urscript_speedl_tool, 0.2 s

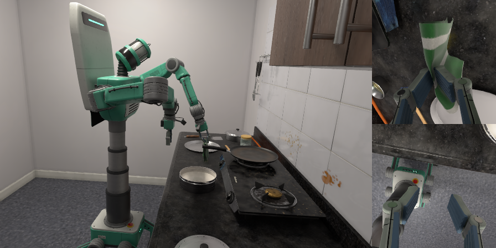R -78 432 1342, 0 100 0, -8 0 -100, 41. L 157 482 1537, 36 93 -3, -93 36 8, 4. Base. Camera 612, 1 23 97, 100 -5 0

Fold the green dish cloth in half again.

speedl(in_tool([0.000, 0.000, 0.000, 0.00, 0.00, 0.00]), a=5) # right
rq_move(166) # right
speedl(in_tool([-0.003, -0.005, -0.005, 0.03, -0.01, -0.01]), a=5) # left
rq_move(255) # left
set_base([0.000, 0.000, 0.00])
